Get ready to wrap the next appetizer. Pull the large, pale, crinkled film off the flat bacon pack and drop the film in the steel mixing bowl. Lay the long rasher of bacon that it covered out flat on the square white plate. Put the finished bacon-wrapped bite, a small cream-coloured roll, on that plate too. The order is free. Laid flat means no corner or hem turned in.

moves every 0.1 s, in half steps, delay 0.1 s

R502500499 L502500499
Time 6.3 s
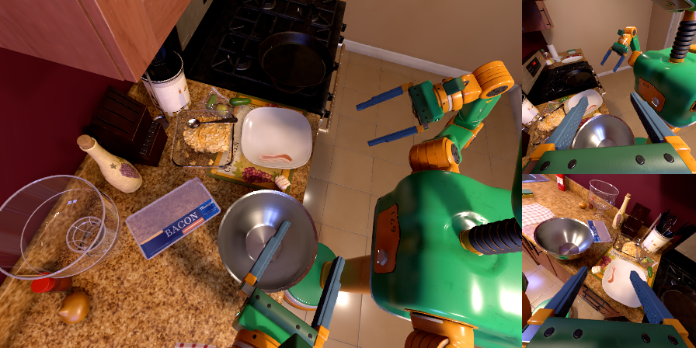C566 R571616334420560492476480595080e645624340 L527591264551536578583503445080e531599195

R479500517494504498500 L490510499498492499500
R443508542488512499500 L471522498496480499500
R416516558484518498500 L457532499494470498500
R406518561484520498500 L452536499494468498500
R403520552484522498500 L452536499494468500500
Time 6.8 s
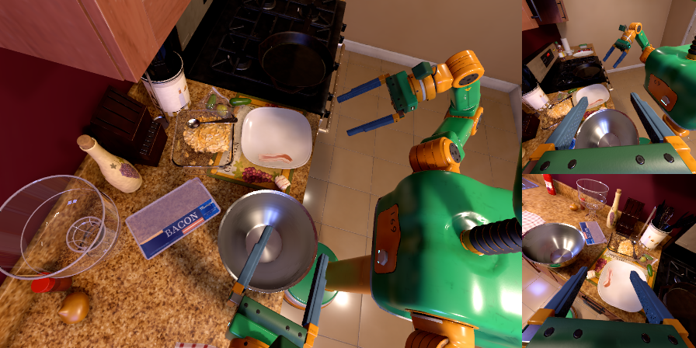C566 R558618343421561493483489598080e643619345 L521596264538538584591500459080e533601192

R399526535484524500500e445460549 L452534499494470500500
R398532516488522499500e432466550 L453534497492470500500
R401536498494518498496e421468547 L454534496492468498500
R401540481501516498500 L454534494494468498500
R405542468501514498494 L456536494494468500500
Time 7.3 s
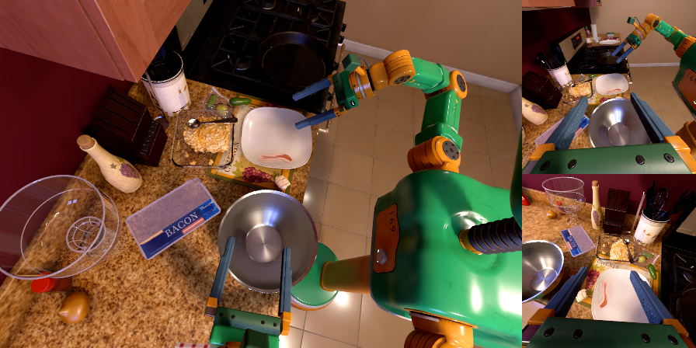C566 R532627349423564498499501600076e627608359 L507605264514543589599498486080e536604187

R408542458501512498500 L454534496494468500500
R409544454501512498500 L454534496494468498500
R409544452501512498500 L454534494494468498500
R411544453499512498497e383502482 L454534494494468500500
R414544451498510499507e387504467 L456536494492468500500
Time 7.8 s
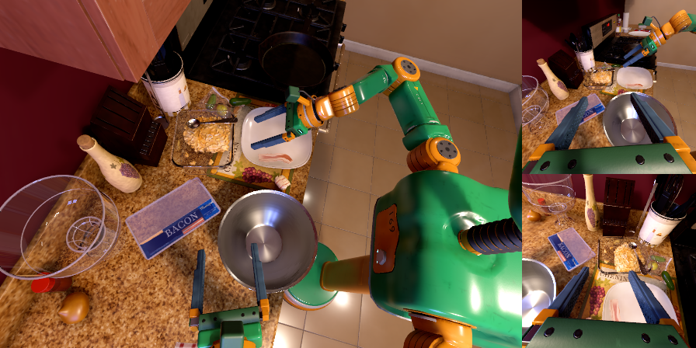C566 R506639338426567507509500600071e595605364 L494614263488548587599497515080e539605183

R414544451501510498500 L456534494492468498500
R414546451501510498500 L456534494494468498500
R414546451499510498497 L454534494494468498500
R413544453499510498500 L457536492494468498500
R413546453499510498496 L457534492494468500500
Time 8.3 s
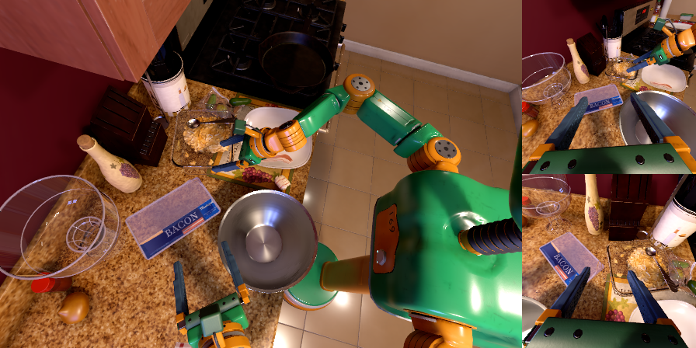C566 R482652327430570514519500598068e567608352 L482624262465553577590498543080e540606183

R421544455498508499500 L460532493494470500500
R430538460498508499500 L464528494494474498500
R441532467498508499500 L470524496494476498500
R465520478500504500500 L482514497496484501500
hold
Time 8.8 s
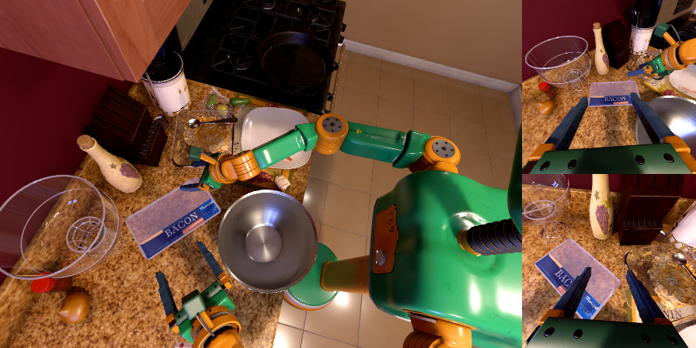C566 R462662317434573518527500596066e551613326 L471632260449557564578499563080e537606185

hold
hold
hold
L502500501
hold
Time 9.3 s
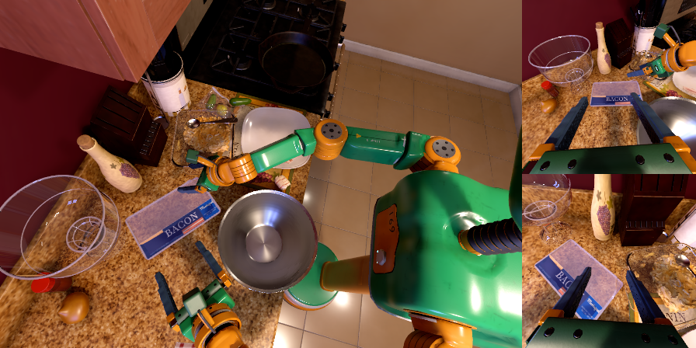C566 R461662316433572519527500596066e550613323 L471632260448557563577500564080e537606186

R508500502
hold
hold
R506498502
hold
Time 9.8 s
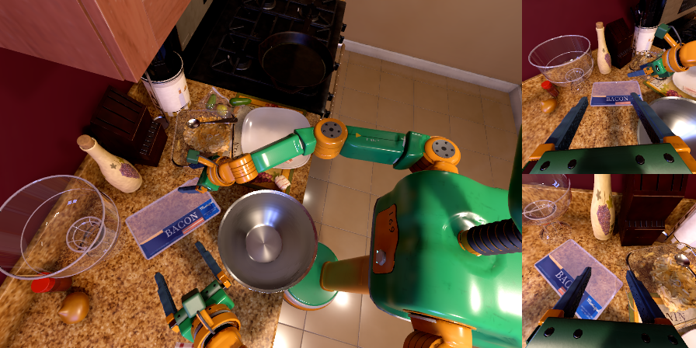C566 R462662316433572519527500596066e550614323 L471632260448557563577500564080e537606186

R508504502500500500460
R515518504500500500460
R523530508500500500460
R524534511
R522534512
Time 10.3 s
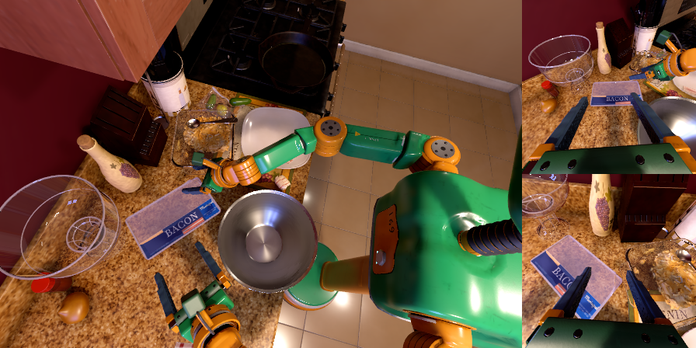C566 R464667317433572519526500596066e551615326 L471632260448557563577500564080e537606186

R518536509501500498461
R516540509
R513542506
R511542507
R507540506
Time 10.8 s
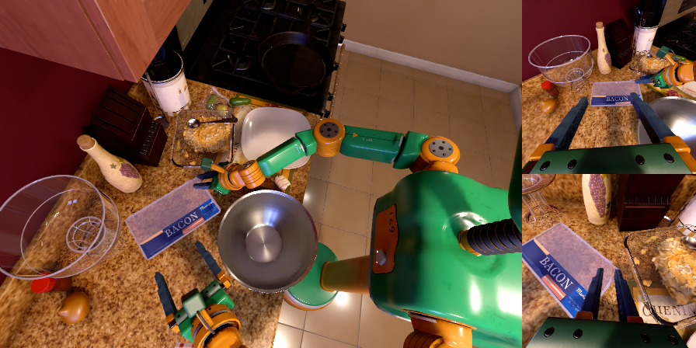C566 R467677319434573518526499597020e553620328 L471632260448557563577500564080e537606186

R502536507
R498530508
R498522506
R501510502499502502500
hold
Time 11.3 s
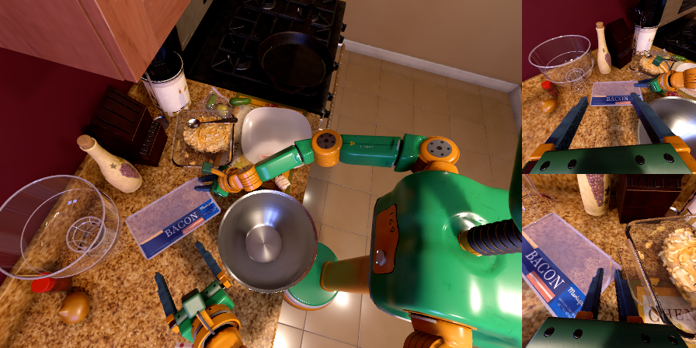C566 R466685320434573519526499596020e553625324 L471632260448557563577500564080e537606186

hold
R506498502500500500480
hold
hold
hold
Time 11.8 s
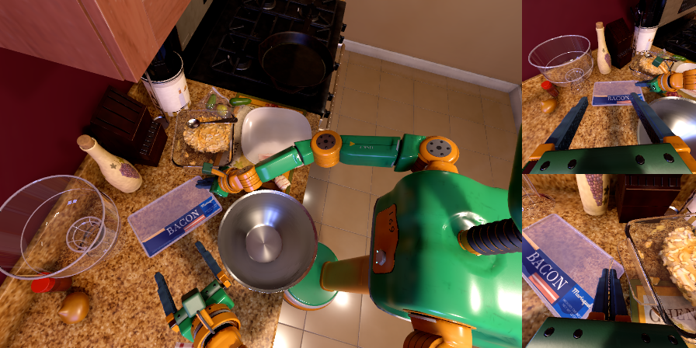C566 R466685320434572519527500596002e553625324 L471632260448557563577500564080e537606186

hold
hold
R499478498499498502500
R494456492501496504500
R493448488501496504500
R494448486500496506500
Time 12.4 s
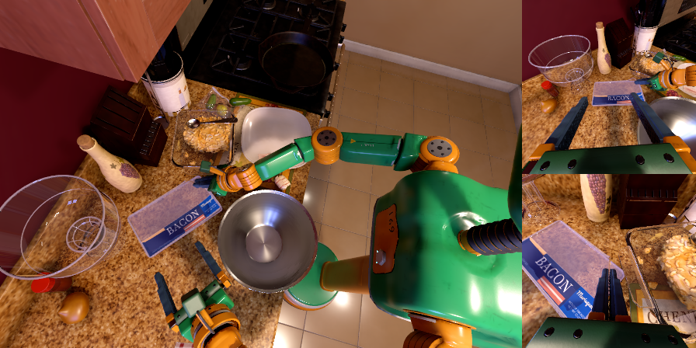C566 R465680319432571518525500597002e553623325 L471632260448557563577500564080e537606186

R488442482502492509500
R485438477501490511500
R481434470501486513500
R479432465502484515500
R477432463502484517500
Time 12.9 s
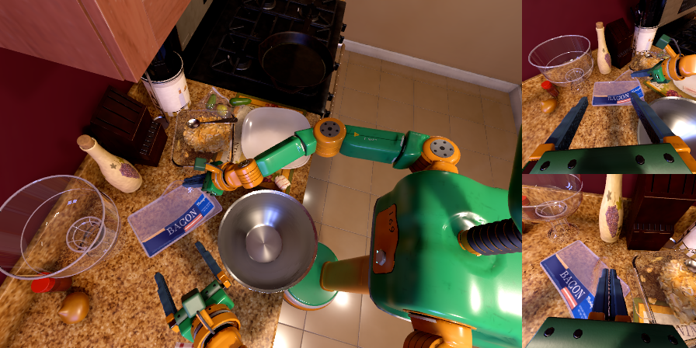C566 R460664313425565513517500599002e552618327 L471632260448557563577500564080e537606186

R477432463502484517500
R479432465502484517500
R480438468502486517500
R489460480499490510500
R498484493
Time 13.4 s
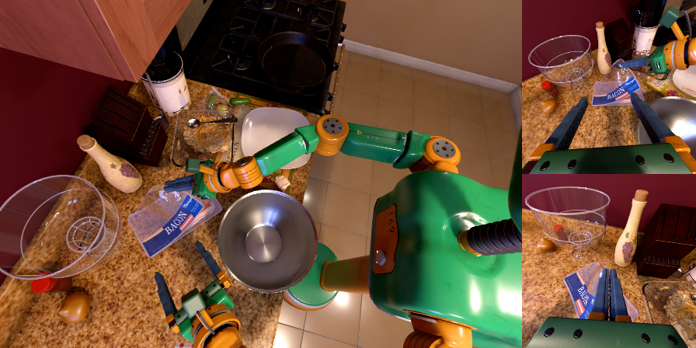C566 R454647303416554503504500600002e550612325 L471632260448557563577500564080e537606186

hold
R506500502499500502500
hold
hold
R503498503487508501500 L505504505497502503500
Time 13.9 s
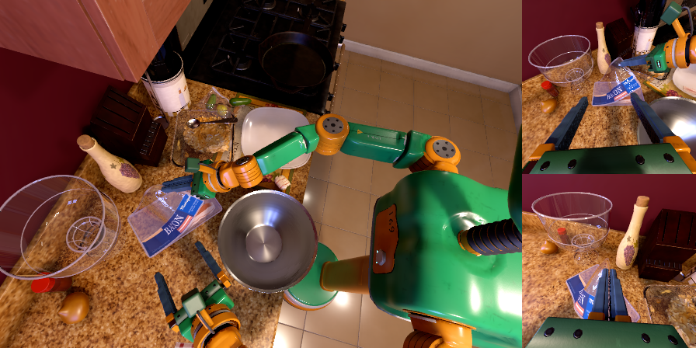C566 R453647303415553502503500600002e550612325 L471632260448557563577500564080e537606186

R501498504475516501500 L506508510494506507500
R500498506468518502500 L506508514492508506500
R500498506468518502500 L506508514492508506500
R502498507468520502500 L506508514492506508500
R503496505468520502500 L507510512492506508500
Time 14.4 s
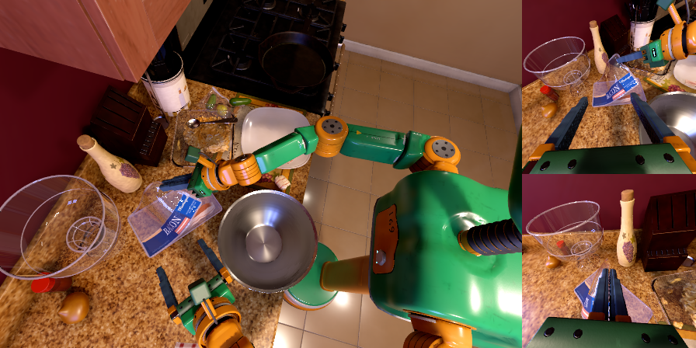C566 R452646304415552502516523596002e550613325 L471634263448558563580508559080e536607187

R501496504468518502500 L507508512492508508500
R501498504468518502500e497496495 L505508512492508506500
R500498506470520502500 L505510514494506507500
R500496506470520502500 L506510514493506509500
R503496505468518502500 L507508512492508508500
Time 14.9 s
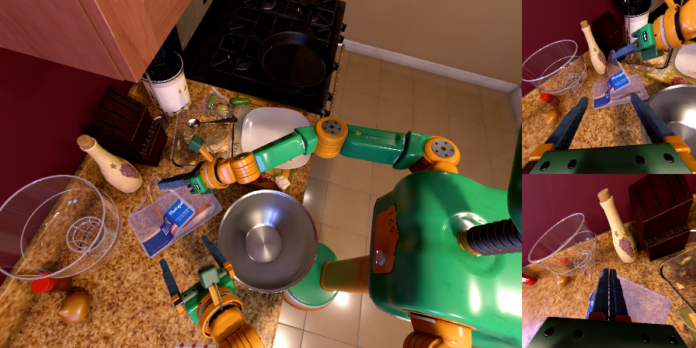C566 R451645305414552502532549581002e550613324 L472636266448559562583517554080e535607188

R503496505468518502500 L507508512492508506500
R502498507468520502500 L507508512492506506500e491494510
R500498506468520502500 L506508514492506508500
R501496504468520502500 L505508514492508508500
R501496504470518502500 L505510512494508507500
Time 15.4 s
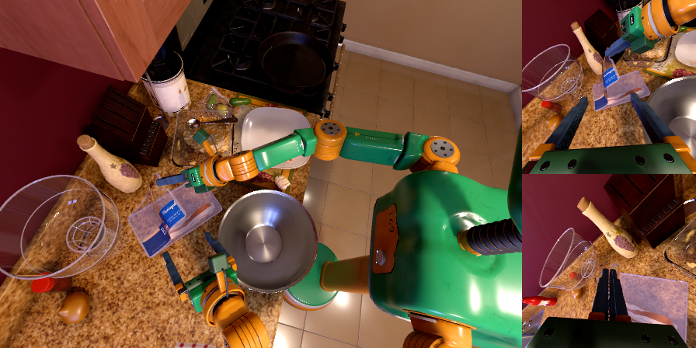C566 R450645306414551502543570557002e550615323 L473639269448560561585527546080e534607190

R503498503481510501500 L504504507496504505500
R506500502494504500500 L505500504
R506498502
R506498502
hold
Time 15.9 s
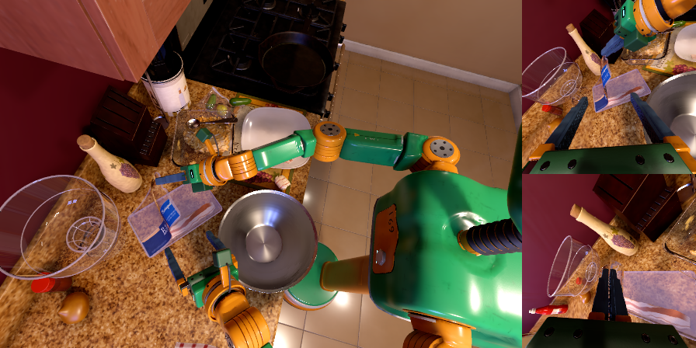C566 R450644306414551502546576546002e550616323 L473640270448560561585530543080e533607191

hold
hold
L506498502
R506498502
hold
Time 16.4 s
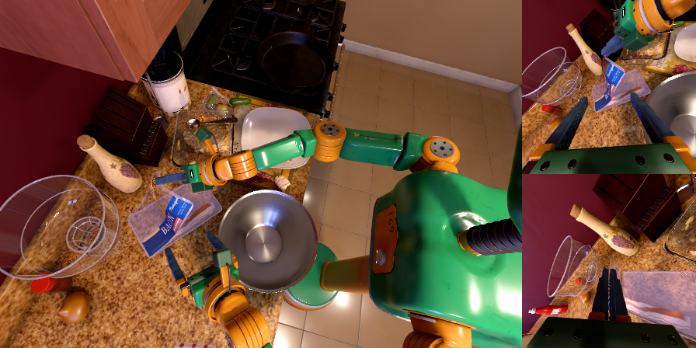C566 R450644306414551502546576546002e550615323 L473640270448560561585530543080e533607191

L503500503
hold
L497514510497502503492
L488536522493508509500
L478552533492512512490
L475558537492514514500
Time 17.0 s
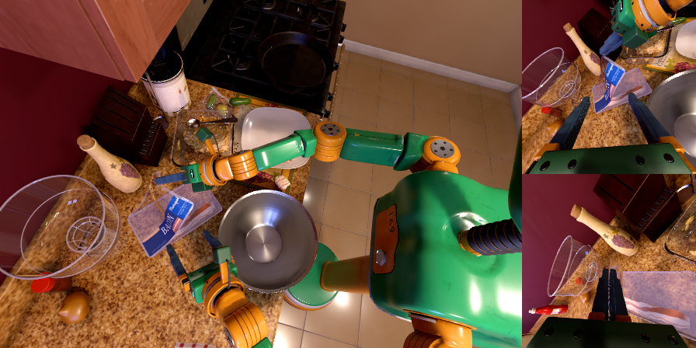C566 R450644306414551502546576546002e550615323 L472643272448560561585533541072e532609193

L476558535492514514493
L476554535494512515500
L476546533495508511497
L479536532
L479530532499500502496
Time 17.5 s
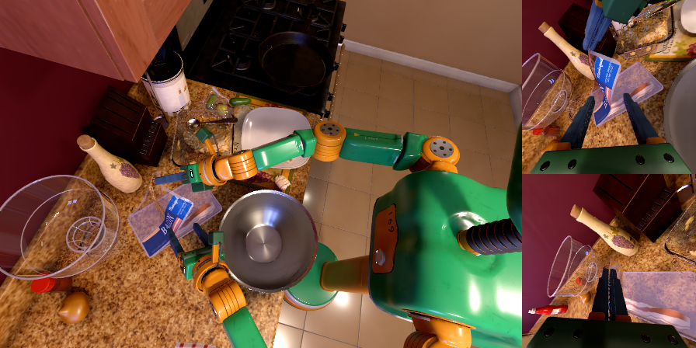C566 R450644306414551502546576546002e550615323 L464658281448557563585545528054e527616203

L479528532
L483520524
L492510512
hold
hold
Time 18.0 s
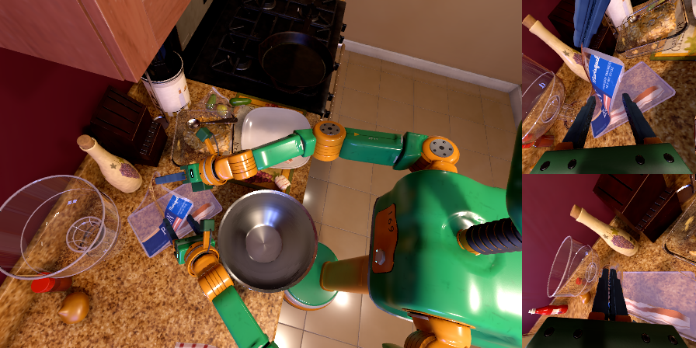C566 R450644307414551502546576546002e550615323 L459664288448557563585545528050e526619214

L507498498499498502460
L506498500500500500460
R506500502 L506498502500500500460
L504498501500500500472
hold
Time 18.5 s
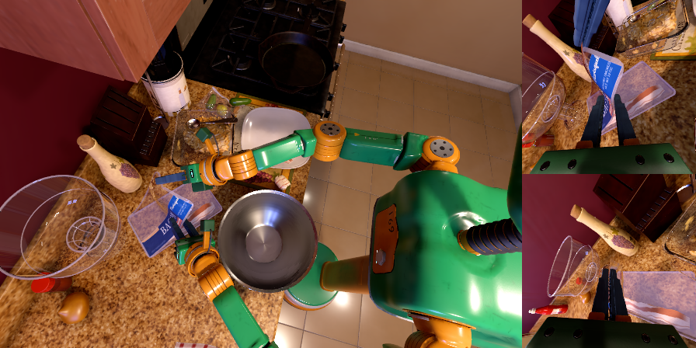C566 R450644306414551502546576546002e550615323 L459664288448557563584546528010e526619213

hold
hold
hold
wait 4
L508498500
hold
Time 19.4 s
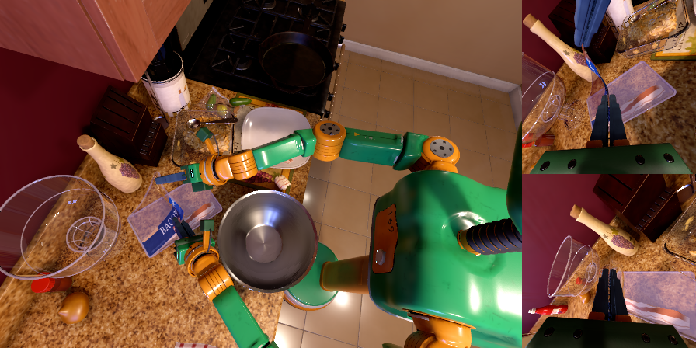C566 R450644306414551502546576546002e550616323 L459664288448557563584546528002e526619214

hold
hold
R506498502499500502523
hold
R506500500500500500500
hold
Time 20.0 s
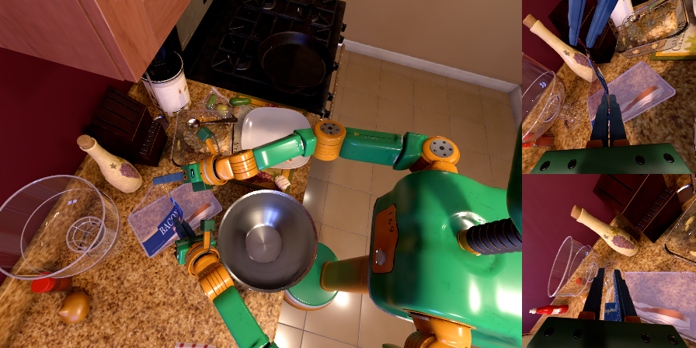C566 R450644307413550502545576546024e550616324 L459664288448557563584546528002e526619213

hold
R517498505508492500500
R536500512519482499500
R545506517528476497503
R544514514530474498495
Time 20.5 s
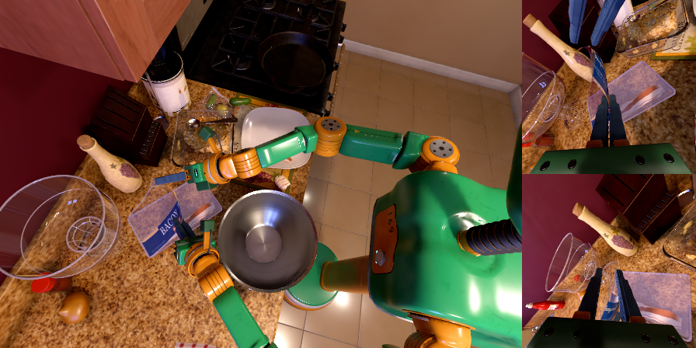C566 R453644307414551500543573553025e552616328 L459664287448557563584546528002e526619213

R535524510530472498500
R525532507528472495495
R517538505528474495500 L504500499
R515542504528474495496
R515544504530474496500
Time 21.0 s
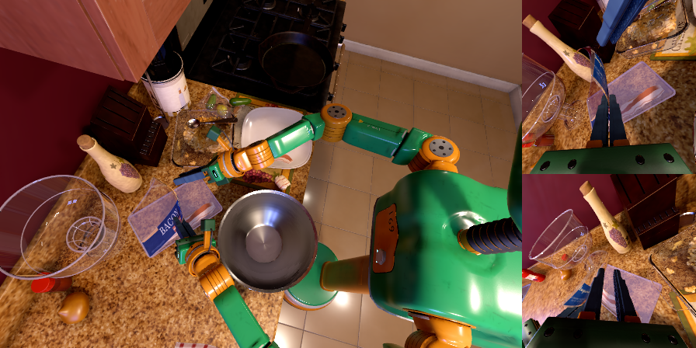C566 R461651310416554494529554579016e557618337 L459664288448557563584546528002e526619213

R515544504530474498497
R515544504528474497500
R513546504528474497500
R513546504530474496500
R515544504530474496492
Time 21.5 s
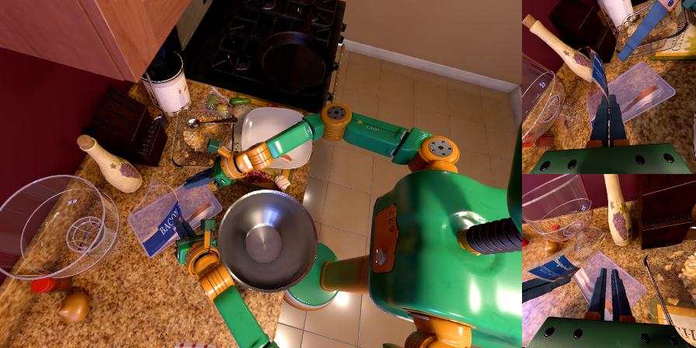C566 R463663311420559489509530595008e558619339 L459664288448557563584546528002e526619213

R515544504528474497500
R515544504528474497500
R512548501524478496500
R509554498518484497500
R507554496511492499500
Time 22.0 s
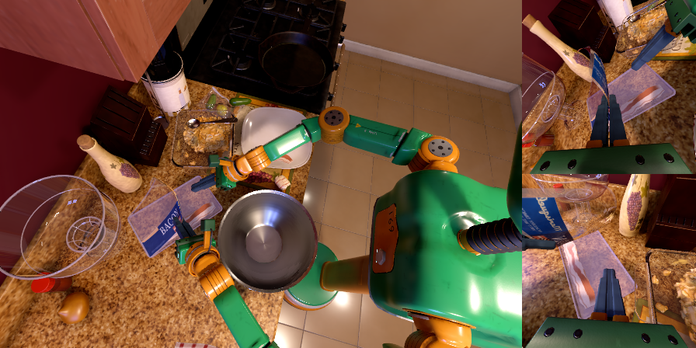C566 R466676312425564486486505599000e557621337 L459664288448557563584546528002e526619213

R508548494506496500500
R507536496
R506526500
R506516500
hold
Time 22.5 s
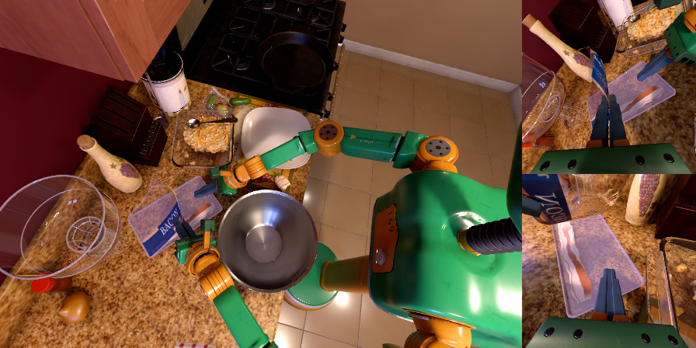C566 R466688312426565486482500598000e556627331 L459664288448557563584546528002e526619213

hold
hold
hold
hold
hold
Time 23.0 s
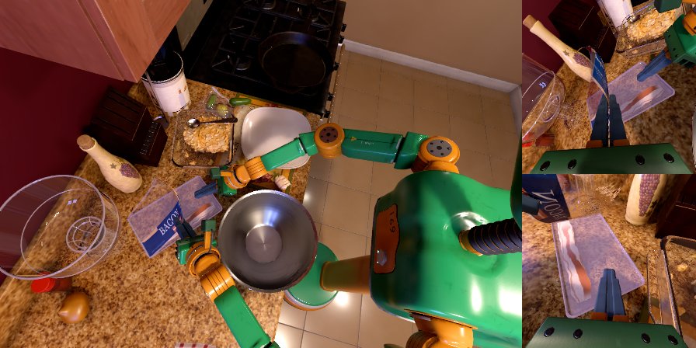C566 R466688311425565486482500598000e556627330 L460664288448557563584546528002e526619214

L502476499503496497500
L502452499508492492500
L504440499511490489500
L506440500511492489500
L506440502511492491500
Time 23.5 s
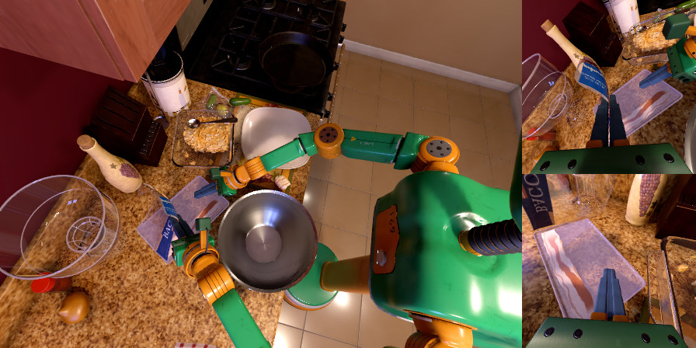C566 R466688311425565486482500598000e556627330 L459654287447557563585539536002e525615212

R508504502501500498500 L504440501509490490500
L504440501509490490500
L504442499511492491500
L504442499511490489500e498472499
L502442499509490488500e501468502
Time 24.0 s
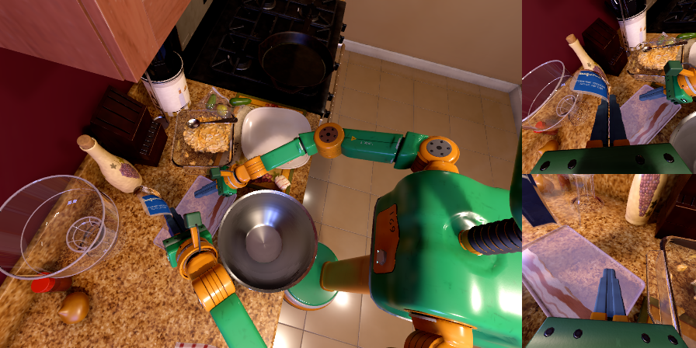C566 R466688312425565486482500598000e556627330 L460639286447556564585527546002e525609210

L501444498509490490500
L502444499511490491500
L502442499511490491500
L502446499509492490500
L500466500506494493500
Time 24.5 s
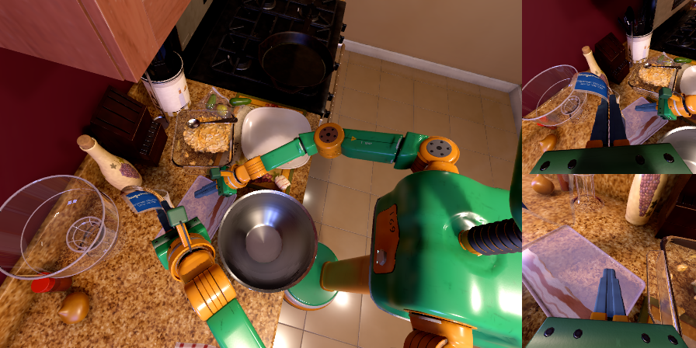C566 R466688312425565486482500598000e556627330 L460623286447556564582514556002e525601210

L502488501
hold
hold
hold
hold
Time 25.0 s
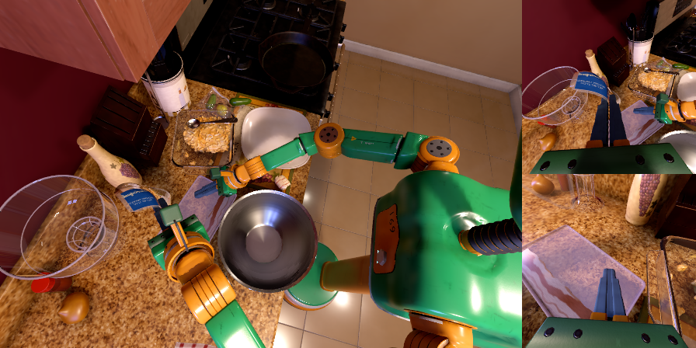C566 R466688312425565486482500598000e556627330 L460621286447556564581511557002e525599211

L499502502
L498502501
L498502499
hold
hold
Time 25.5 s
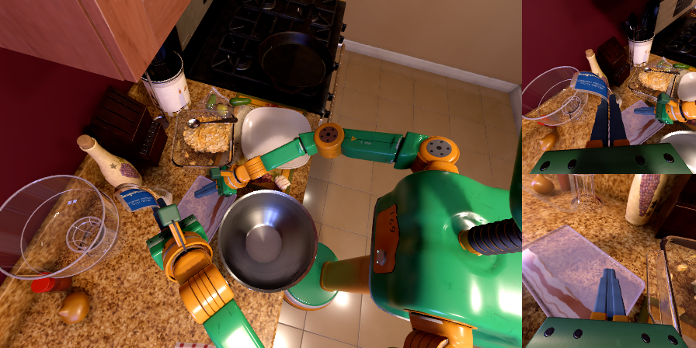C566 R466688312425565486482500598000e556627330 L459621286447556564581511557002e525600211

hold
hold
hold
R508484500 L521456498506504500500
R511464499501500498514e501472525 L541414493510506501500
R517452498501496498506 L561402488513508499500
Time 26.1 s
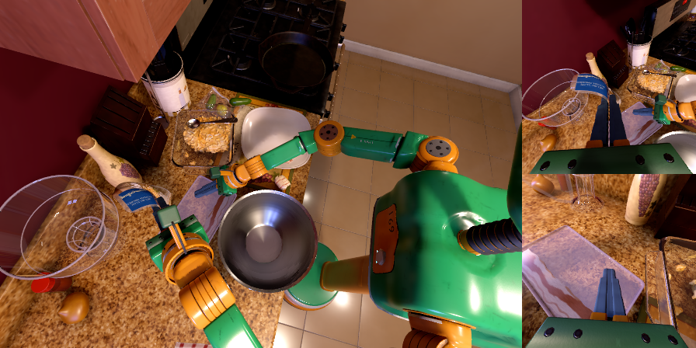C566 R466686312426565486482500598000e556626332 L461615285448554566582510556002e525599210

R527456499501490498514 L579412484513512499500
R532468496503480497500 L595436480511518499500
R534482497504470493521 L604464477507524498500
R534490497504466493500 L608484476505526497500
R535492499504464493511 L610494476505526495500
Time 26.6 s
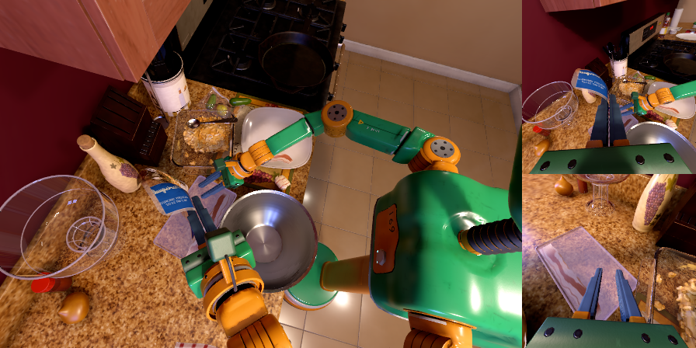C566 R472678312432569476466499594025e558618340 L483598280458548577589505546002e531594197

R540494499504464493500 L614498477505524495500
R542494497504464493511 L617500476503526497500
R542494497504464493500 L612512477503528497500
R542494499505464491511 L601530478501528496500
R541494501504464493500 L575556483493524494500e536514468
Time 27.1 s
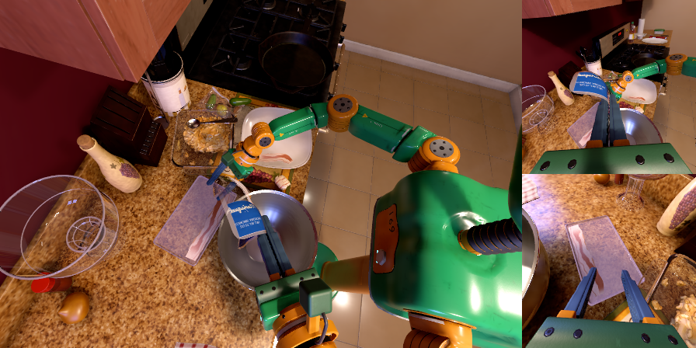C566 R482677312447575460438499579056e562618345 L511599273476544586596502526002e541599182

R537496500504466493500 L549578489485520494500e521510483
R525498501504478495500 L529588493481516495500e506516493
L520592495480512497500e501516498
R504500501500498500500 L514590495484508498500
L511590497486506498500
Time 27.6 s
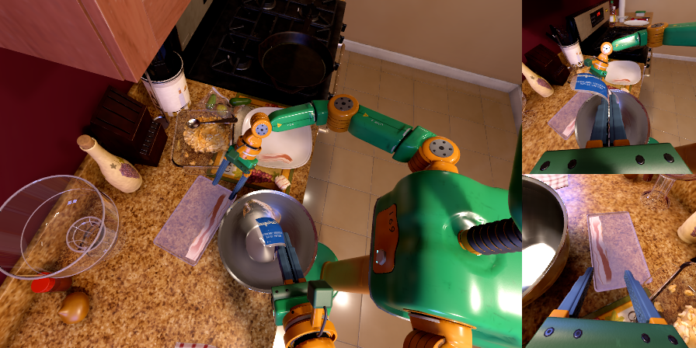C566 R488676312459578452424500565058e562618345 L521620270490555583599500512002e547603177

L507588498488502499500
L504586499490500499500
L502584499490500499500
L502584499488500499500
L502586501488500499500
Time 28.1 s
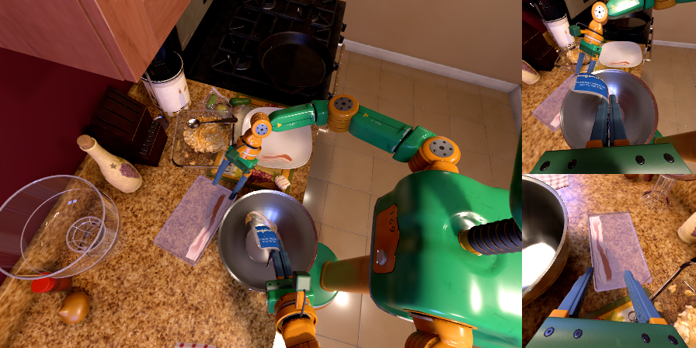C566 R488676312459578452424500565058e562618345 L522643270493562578600500509002e547608177

L502580501490498499500
L502550499494498500500
hold
hold
hold
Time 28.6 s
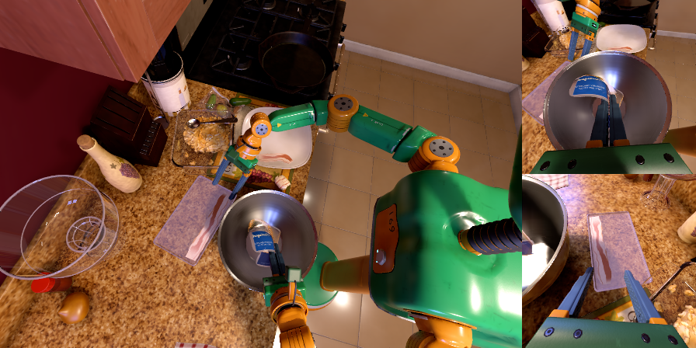C566 R488676312459578452424500565058e562618345 L522657270493567574599500510002e545612178

hold
hold
R502500499
R501500496 L502498501
hold
hold
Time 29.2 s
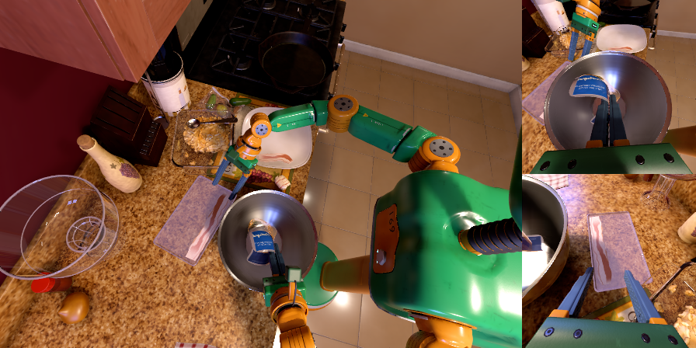C566 R488676312459578452424500565058e562618345 L522656270493567574599500510002e545612178

hold
L504500501500500500540
L504500501500500500540
L502500501500500500529
hold
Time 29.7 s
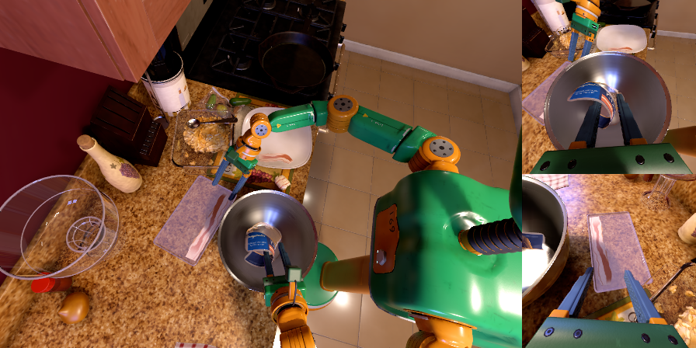C566 R488676312459578452424500565058e562618345 L522656270493567574599500510039e545612178

hold
hold
L505490489499500502503
L507470469
L503456453502498501504
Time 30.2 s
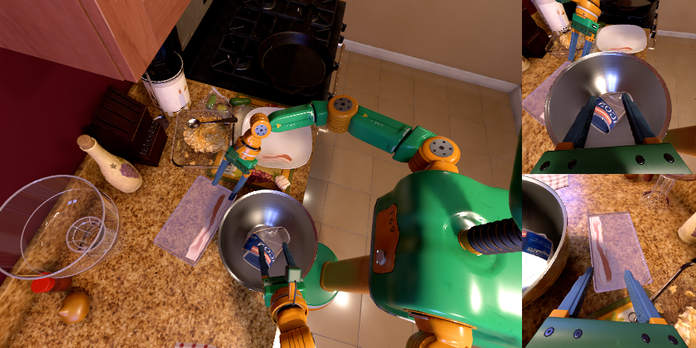C566 R487676312459578452424500565058e562618345 L522656269492567574599500510049e546612178

R504498499 L489448449504492501500
L470446452506484502505
L450446457510476501500
L436444460512470501506
L433442459512466503500
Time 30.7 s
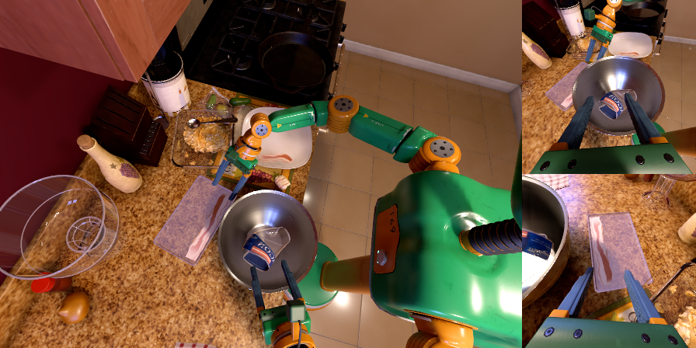C566 R488676311459578452424500565058e562618345 L516643257483564575598500521058e557607171

L447454467509472505500
L476476483
hold
hold
hold
